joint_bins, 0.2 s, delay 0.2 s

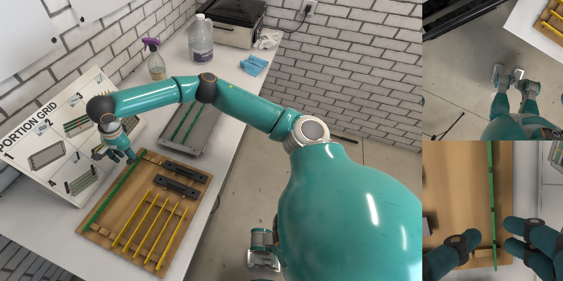R joints 121 55 -72 69 91 -96 59, 652 -187 114, 8 -3 -100, 95 -29 9, 20, tips 0 -19 145, 12 18 146, -12 18 146. L joints 168 84 -87 105 -46 115 -15, 367 236 355, 0 0 -100, 19 -98 0, 126, tips 0 75 145, 12 -74 147, -12 -74 147. Torso joints 330. Base. Camera 332 183 730, 5 -62 -79, -99 -10 2

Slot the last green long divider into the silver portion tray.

126 123 127 122 127 129 127 41 128 128 128 128 128 128 128 128 128 128 128 128 128 128 128 128 255 128 128 128 128 128 128 128 128 128 128 128 128 128
